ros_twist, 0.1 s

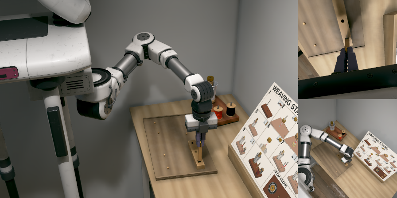R 611 -66 960, 0 0 -100, 100 -7 0, 4. Base. Camera 208 -1185 1857, 16 85 -51, 98 -21 -4

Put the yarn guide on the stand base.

twist: {linear: {x: 0.013, y: 0.009, z: 0.134}, angular: {x: 0.00, y: 0.00, z: 0.00}}
gripper: {position: 0.004}
cmd_vel: {linear: {x: 0.000, y: 0.000}, angular: {z: 0.00}}
